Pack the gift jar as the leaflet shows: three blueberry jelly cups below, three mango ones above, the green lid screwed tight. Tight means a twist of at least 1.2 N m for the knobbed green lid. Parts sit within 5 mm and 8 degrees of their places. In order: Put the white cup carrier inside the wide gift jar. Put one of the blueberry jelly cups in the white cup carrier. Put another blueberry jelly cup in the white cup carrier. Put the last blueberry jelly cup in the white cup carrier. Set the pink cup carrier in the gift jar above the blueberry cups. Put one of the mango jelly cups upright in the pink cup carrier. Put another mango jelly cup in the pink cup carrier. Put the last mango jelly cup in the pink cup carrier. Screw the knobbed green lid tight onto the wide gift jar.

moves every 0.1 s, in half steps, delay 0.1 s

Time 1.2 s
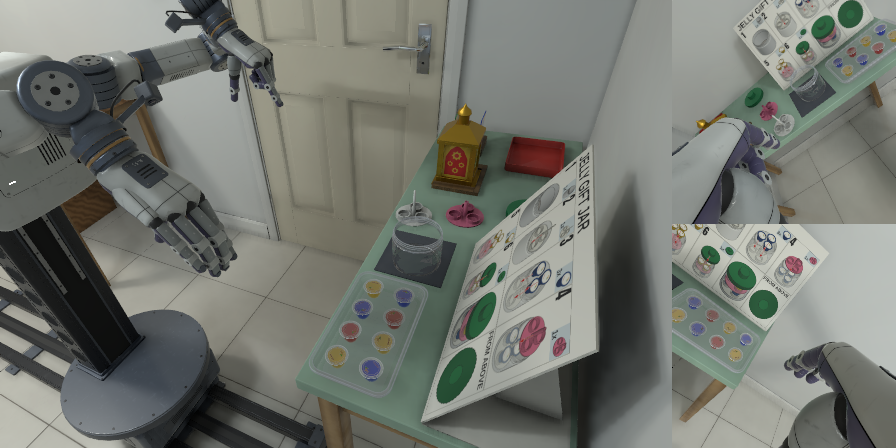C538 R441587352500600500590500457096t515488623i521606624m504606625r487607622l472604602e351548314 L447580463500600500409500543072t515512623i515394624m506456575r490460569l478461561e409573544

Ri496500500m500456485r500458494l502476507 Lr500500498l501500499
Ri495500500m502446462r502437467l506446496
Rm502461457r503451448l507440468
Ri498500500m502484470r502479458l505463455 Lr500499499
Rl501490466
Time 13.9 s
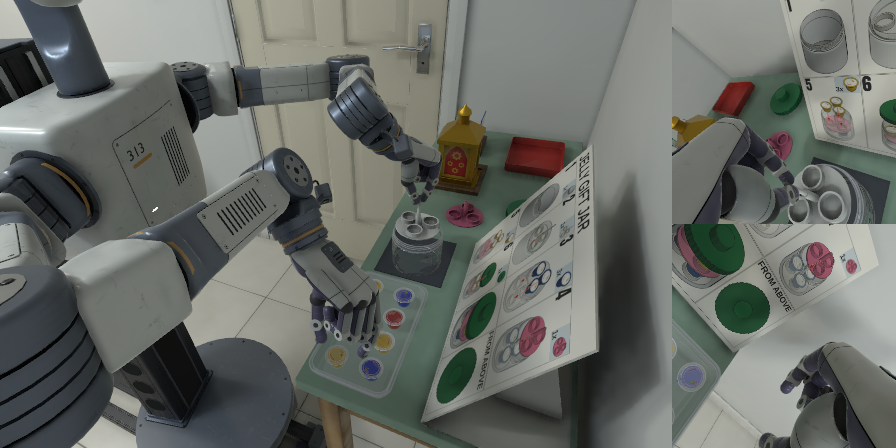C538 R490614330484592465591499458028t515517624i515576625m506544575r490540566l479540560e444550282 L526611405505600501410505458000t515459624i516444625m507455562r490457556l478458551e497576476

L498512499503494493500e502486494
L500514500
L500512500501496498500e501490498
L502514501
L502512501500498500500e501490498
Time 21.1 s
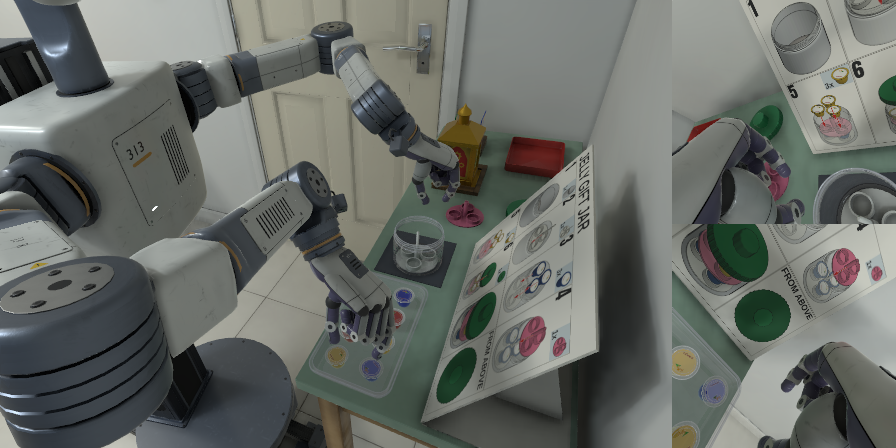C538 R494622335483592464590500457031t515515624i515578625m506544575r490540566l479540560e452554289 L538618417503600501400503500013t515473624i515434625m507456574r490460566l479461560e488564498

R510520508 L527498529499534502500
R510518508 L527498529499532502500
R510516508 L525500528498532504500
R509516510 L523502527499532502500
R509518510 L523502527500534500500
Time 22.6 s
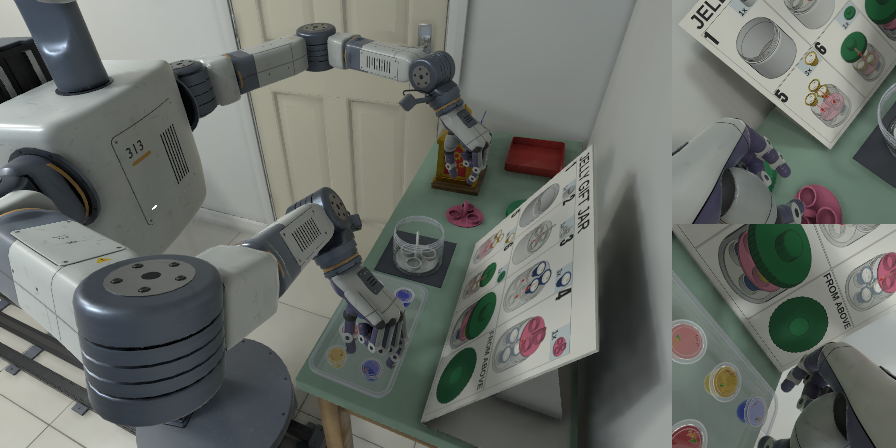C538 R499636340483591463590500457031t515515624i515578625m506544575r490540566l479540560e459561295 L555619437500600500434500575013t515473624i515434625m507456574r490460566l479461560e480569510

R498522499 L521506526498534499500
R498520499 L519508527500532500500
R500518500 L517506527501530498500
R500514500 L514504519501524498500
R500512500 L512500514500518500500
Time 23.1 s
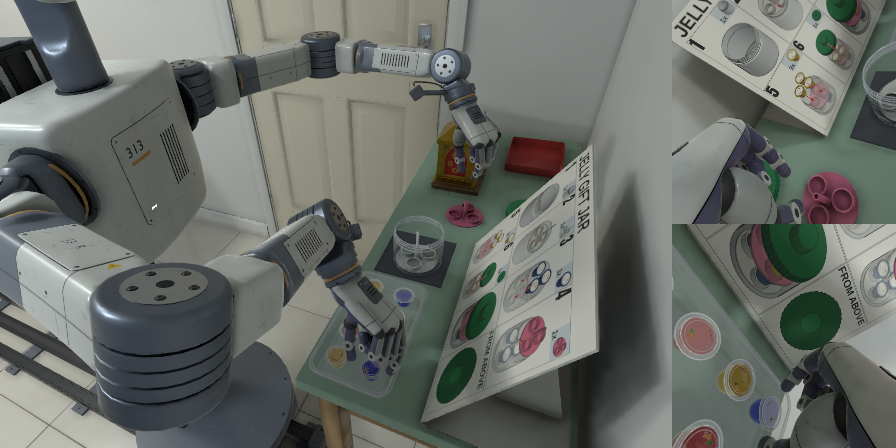C538 R499641340483591463590500457031t515515624i515578625m506544575r490540566l479540560e460564296 L560621443501600499457501590013t515473624i515434625m507456574r490460566l479461560e482573507

R500508500 L508500508500510500500
hold
L502502501500502500500
hold
Ri501501501
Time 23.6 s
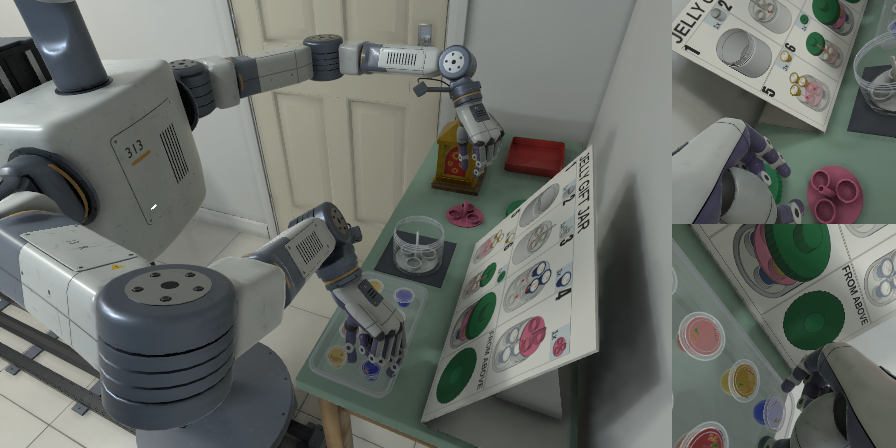C538 R499642340484591463590499457031t515515624i514578625m506544575r490540566l479540560e460564296 L561621445500600499463501593013t515473624i515434625m507456574r490460566l479461560e483573505

Rt500506500i501496501
Ri501495500
Ri501494500
R498506499t500504500i501494500
Rt500504500
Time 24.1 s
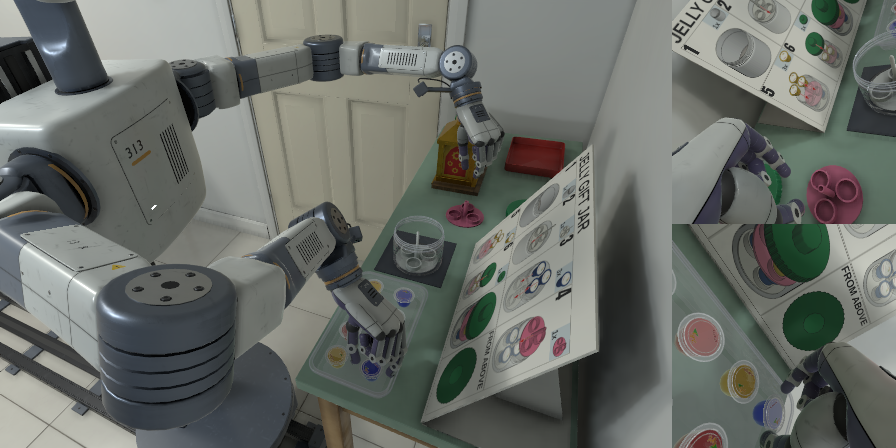C538 R500642340484591463590499457025t515520624i514576626m506544575r490540566l479540560e460564296 L562621444500600499463501593013t515473624i515434625m507456574r490460566l479461560e483573505

Rt500504500i501494500
Rt500501500
Rt500503499i500494499m500500499l500500499
Rt501507498i501491498m500500497r500500497l500500497
Rt501508498
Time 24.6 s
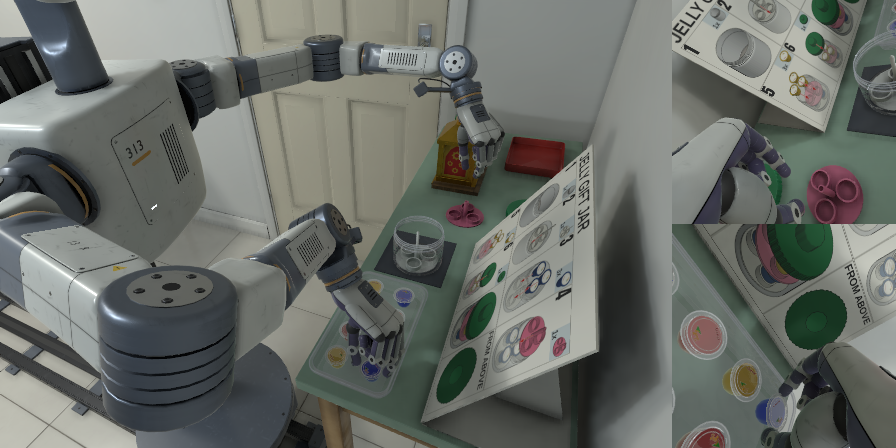C538 R499642340483591463590499457020t515522624i515571626m506544574r490540566l479540559e460564296 L562621444500600499463501593013t515473624i515434625m507456574r490460566l479461560e483573505

Rt501509499m500500497r500500497l501500497
Ri500492499m500500497r500500497l501501498
Rm500500497l501501498
Rt501509498m500500497r500500497l500500498
Ri501492498m500500497l500500498
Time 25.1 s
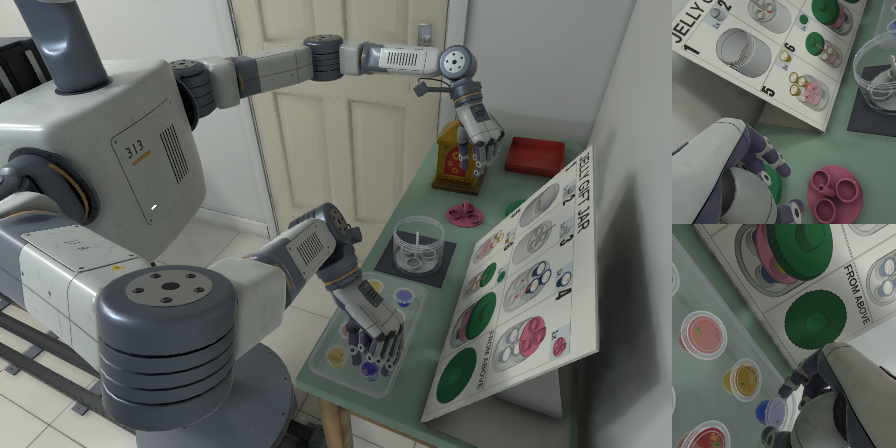C538 R499642340483591463590500457017t515524624i515569625m506544569r490540561l479541555e460564296 L562621445500600499463501593013t515473624i515434625m507456574r490460566l479461560e483573505

Ri501494499m500500497r500501498l500500498
Rl500501498
Rm500501499l500501499
Rt500502501r500502499
Rt499499501i499501500l500500501
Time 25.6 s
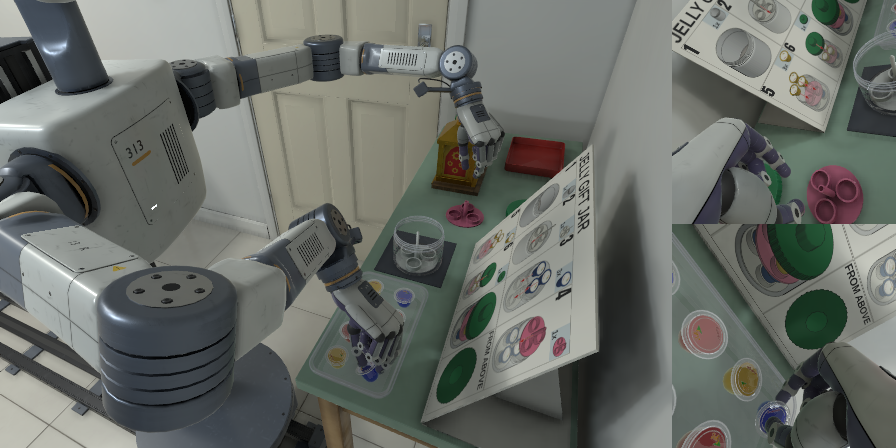C538 R499642340483591463590500457005t516532623i516561624m506544565r490541558l478541552e460564296 L562621445500600499463501593013t515473624i515434625m507456574r490460566l479461560e483573505

Rt499500501m500500502r500501501
Ri500499500r500499502l501499502
Rt500501500
Rt500502499i500497500
Rt500503499i500497500
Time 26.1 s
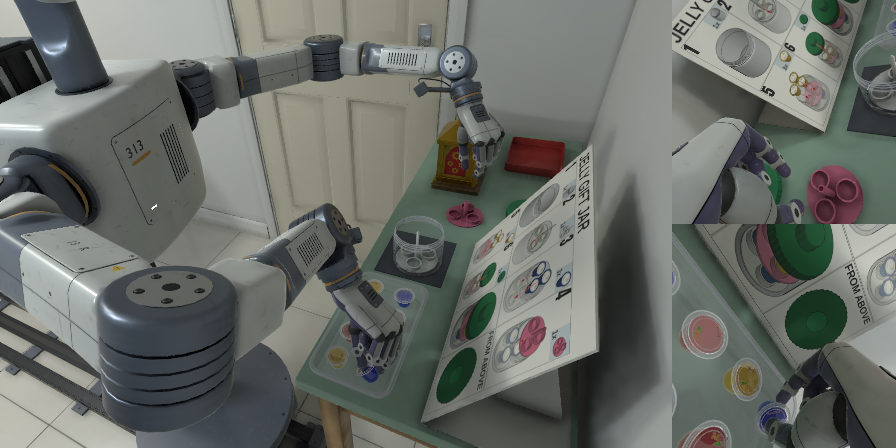C538 R499642340483591463590500457005t515532624i516561624m506544567r490541560l479540554e460564296 L562621445500600499463501593013t515473624i515434625m507456574r490460566l479461560e483573505

R501500498t500501500i500499500
R506498496t500499500i500501500m500500502r500500501l500500501
R511496494t500497501i500504501r499500503l500500503
R511496494t500495501i499505501m500498505r500500504l500500503
R508496497l500500503
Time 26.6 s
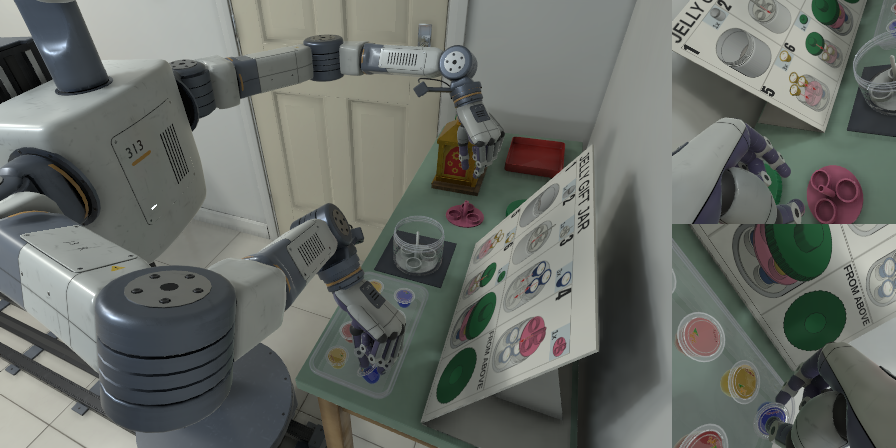C538 R501642339483591463590500457007t515532624i516563625m506544568r490541562l479540556e459564296 L562621444500600499463501593013t515473624i515434625m507456574r490460566l479461560e483573505

R506498496m500499504r500500502
R504498495r500500502
R505498493m500501501l500499501
R504498495m500501501r500499501
R506498496r500499501l500499501
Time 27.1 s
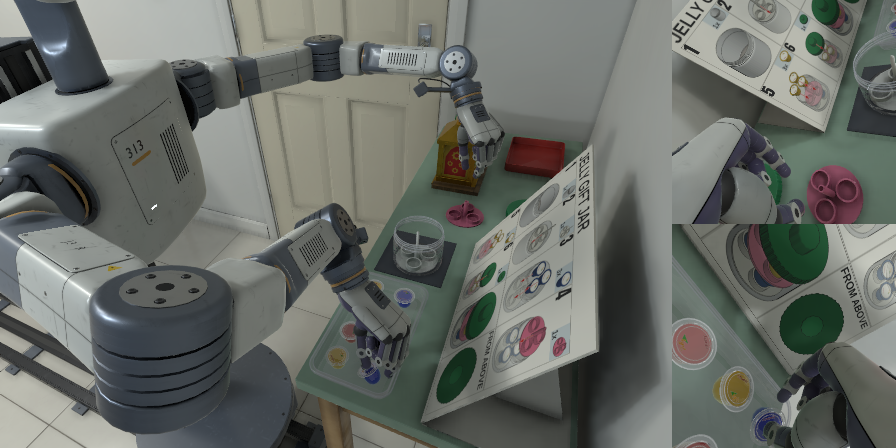C538 R502641338483591463590500457011t515528624i515565625m507543573r490541565l479540559e459564295 L562621444500600499463501593013t515473624i515434625m507456574r490460566l479461560e483573505

R504500495
R504500495
R504500495
R506500496
R507500494
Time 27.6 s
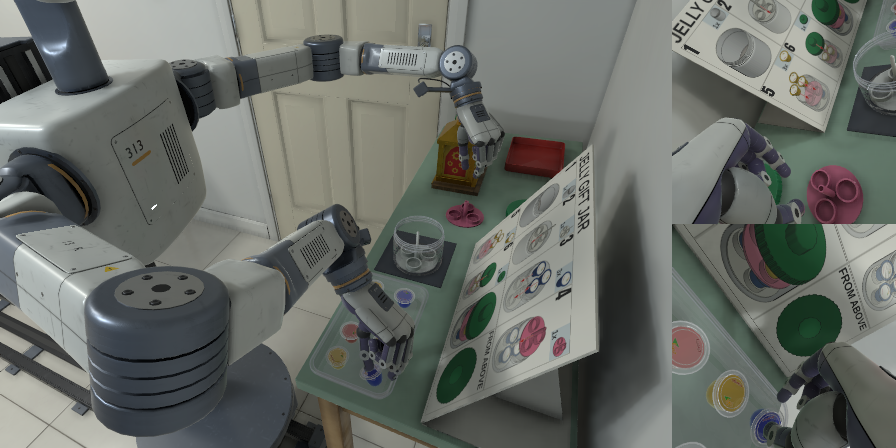C538 R503641337483591463590500457011t515528624i515565625m507543574r490540566l479539560e459563295 L562621444500600499463501593013t515473624i515434625m507456574r490460566l479461560e483573505

R505502493
R505502493t500501500
hold
Rt501502500
hold
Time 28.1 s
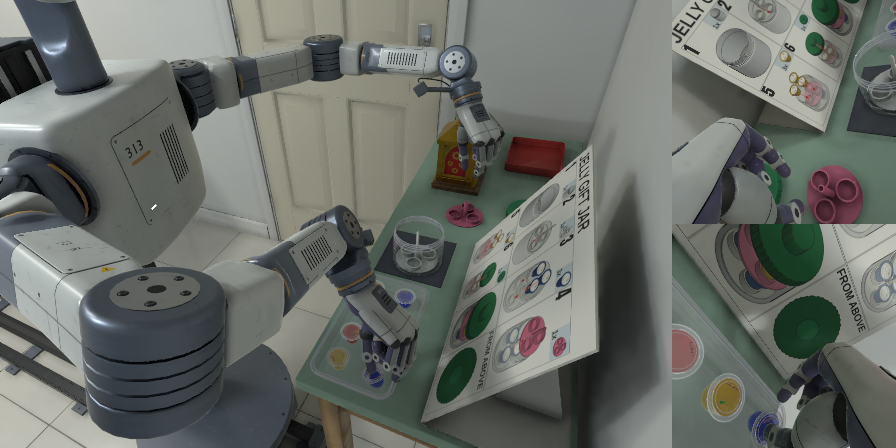C538 R504641336483591463590500457012t514527625i515565625m507543574r490540566l479539560e458563294 L562621445500600499463501593013t515473624i515434625m507456574r490460566l479461560e483573505

hold
Rt502503500
hold
R501502498
R503500497
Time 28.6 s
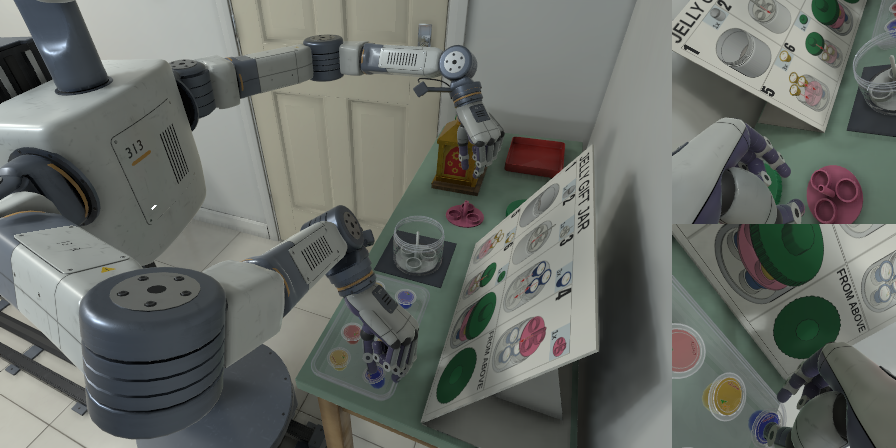C538 R504641336483591463590500457011t515528625i515565625m507543574r490540566l479539560e458563294 L562621445500600499463501593013t515473624i515434625m507456574r490460566l479461560e483573505

hold
R506500496
R506500496
R506498496t502501499
R503498497
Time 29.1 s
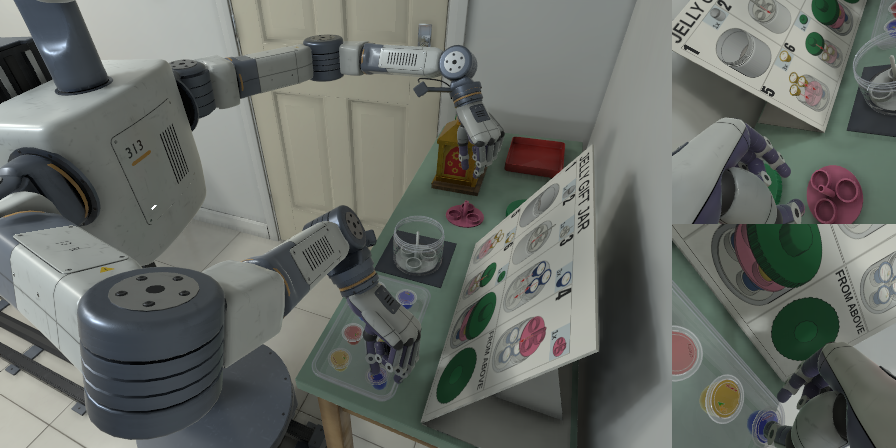C538 R505641335483591463590500457010t515529625i515565625m507543574r490540566l479539560e458563294 L562621445500600499463501593013t515473624i515434625m507456574r490460566l479461560e483573505

R501494498
R501490498t500499500
R500484500
R500484500t499499501
hold
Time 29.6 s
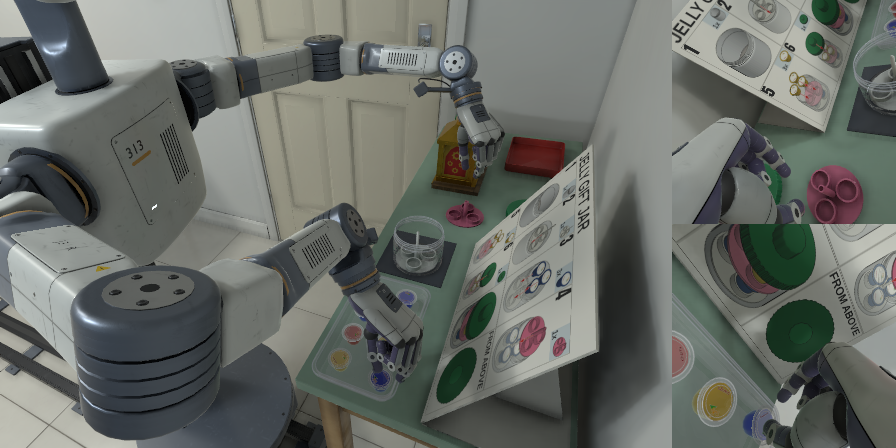C538 R506638335483591463590499457010t516529624i515565625m507543574r490540566l479539560e458561294 L562621444500600499463501593013t515473624i515434625m507456574r490460566l479461560e483573505

Rt499499500
hold
hold
R498496510503494499500t500494500i500506500
R493492521507488499500t500489500i500512500
R491486533512480496500i500510500
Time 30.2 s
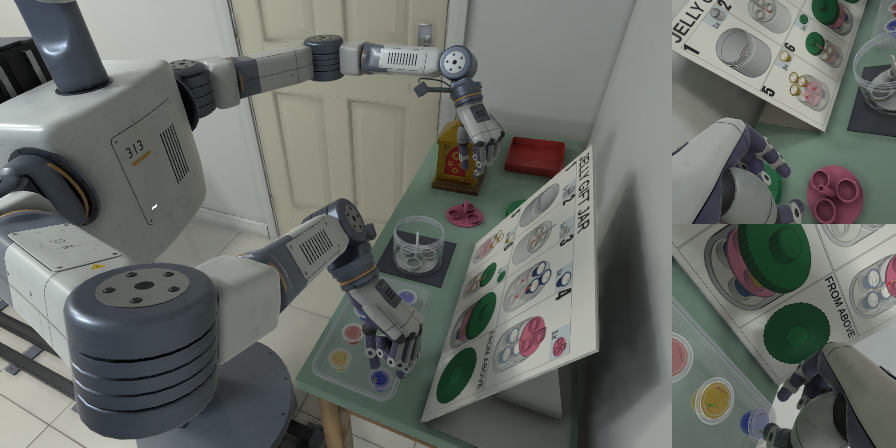C538 R505637337485592464592500461019t515523624i515571626m507543574r490540566l479539560e457561293 L562621444500600499463501593013t515473624i515434625m507456574r490460566l479461560e483573505

R489484541515476495500
R489482543517474496500
R487482542516474498500
R487482542517474496500
R489486543517474496500
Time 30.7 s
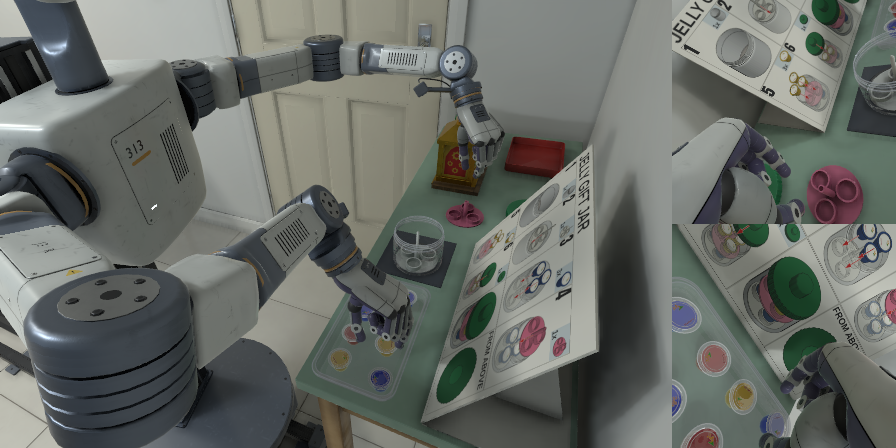C538 R503633347494597474598501481028t515517624i515576625m506543574r490540566l479539560e454559289 L562621444500600499463501593013t515473624i515434625m507456574r490460566l479461560e483573505

R489492541516474498500
R492498540515472500500
R493504538513472501500
R493506536513472501500
R492508536514472502500
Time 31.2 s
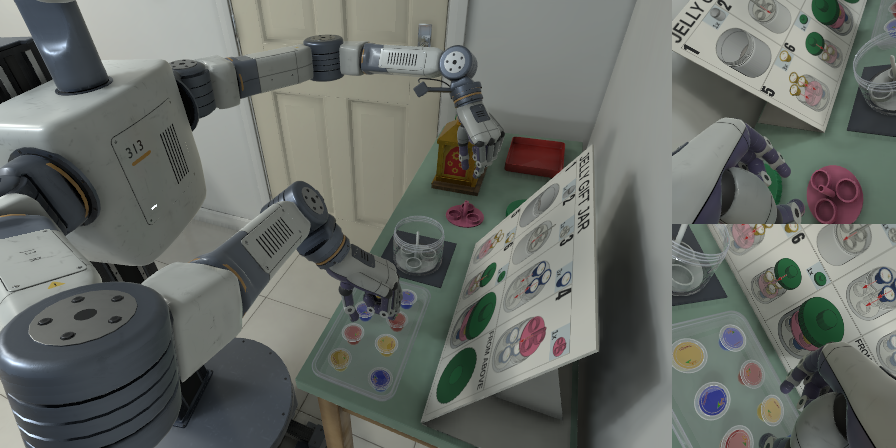C538 R501632358500599485600501505028t515517624i515576625m506543574r490540566l479539560e452560287 L562621444500600499463501593013t515473624i515434625m507456574r490460566l479461560e483573505

R492506536514472502500
R492506536514472502500
R492506534514472502500
R492516529513476501500
R494524526510480502500
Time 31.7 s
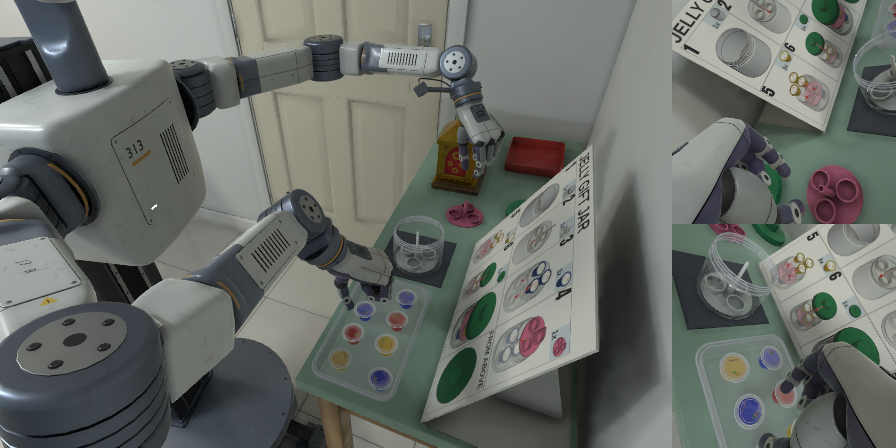C538 R499634367500600497596501528028t515517624i515576625m506543574r490540566l479539560e450563284 L562621445500600499463501593013t515473624i515434625m507456574r490460566l479461560e483573505

R496530516506486500500
R498528506
R498520499
hold
R500502500
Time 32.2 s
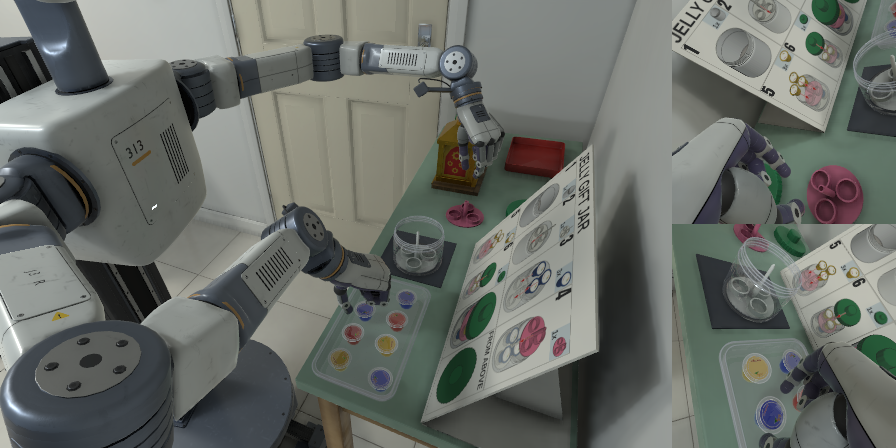C538 R498640369500600500594500534028t515517624i515576625m506543574r490540566l479539560e450567284 L562621444500600499463501593013t515473624i515434625m507456574r490460566l479461560e483573505

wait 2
R499504502
R499508502
R499510502
R500510500
R500512500503500499500
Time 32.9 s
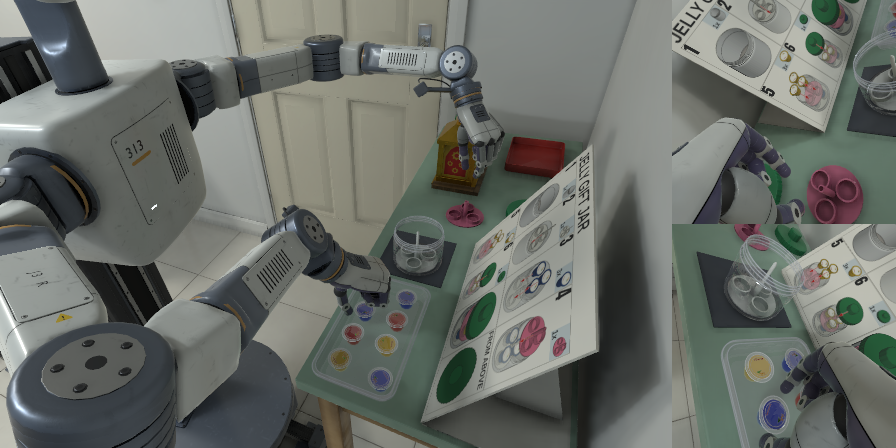C538 R498641369500600500594500534028t515517624i515576625m506543574r490540566l479539560e450569284 L562621444500600499463501593013t515473624i515434625m507456574r490460566l479461560e483573505

R500512500
R500508500
hold
hold
R500500500t500505500i500495500
Rt500504500i500496500r500500499
